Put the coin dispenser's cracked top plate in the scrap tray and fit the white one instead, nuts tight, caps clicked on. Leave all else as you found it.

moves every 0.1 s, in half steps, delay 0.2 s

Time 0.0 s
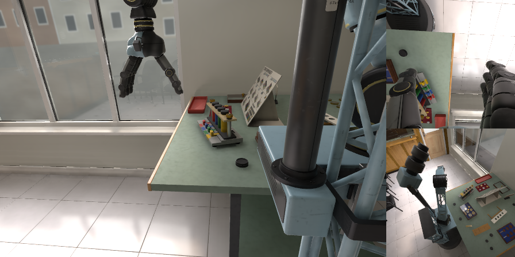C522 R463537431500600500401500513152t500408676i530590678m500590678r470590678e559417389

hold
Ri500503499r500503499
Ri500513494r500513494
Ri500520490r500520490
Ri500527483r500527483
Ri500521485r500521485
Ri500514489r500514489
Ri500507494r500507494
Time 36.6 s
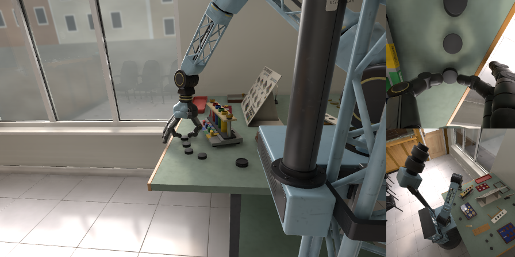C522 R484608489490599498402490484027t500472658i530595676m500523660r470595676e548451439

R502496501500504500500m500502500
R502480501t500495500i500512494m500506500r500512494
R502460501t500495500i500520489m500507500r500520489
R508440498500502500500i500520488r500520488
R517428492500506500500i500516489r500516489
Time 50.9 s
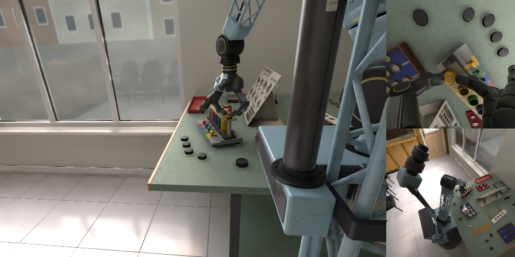C522 R535576471500600500411500546021t500475658i530624657m500520660r470624657e572419405

R501500498500408500500t500505498i500492506m500494498r500495504
R501500498499408502500i500492506m500493498r500493505
R501500498499410502500t500506498i500492506r500493505
R501500498500410500500i500492505m500492497r500493505
R501500498500406500500t500506497i500492505m500491496r500492505
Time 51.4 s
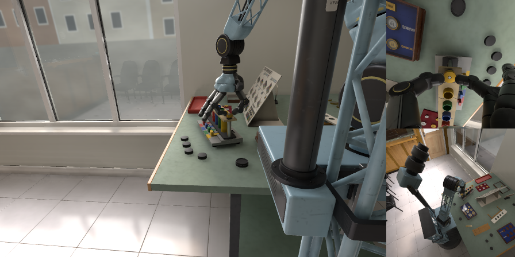C522 R535576470499600500407499463021t500475658i530614665m500520660r470614666e580419409

R501502498500406500500t500507497i500492505m500490496r500493504
R501502498500406500500i500492505m500490495r500493504e522504514
R500502500500406500500i500492504r500493504
R500502500500406500500i500493503r500493503
R500502500500406500500i500494503
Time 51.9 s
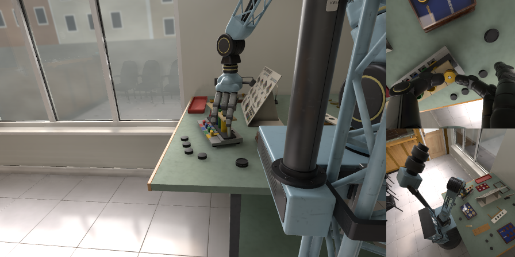C522 R535576470500600500471500404021t500475658i530602673m500519660r470604672e587420412

R500502500498408499500r500496502
R498502499498438499500
R498502499500476500500r500497501
hold
hold
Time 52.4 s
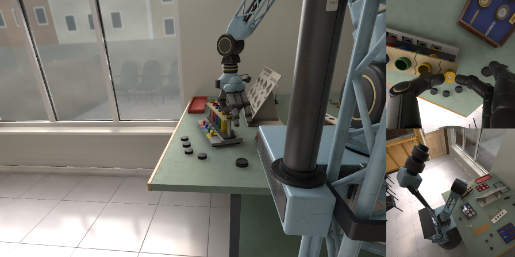C522 R535576470501600500543500410021t500475658i530595676m500519660r470596676e593422416

R500500500500500500500
hold
hold
hold
R498500499500504500500t500505498m500493497
R497500498500514500500t500502499m500498499
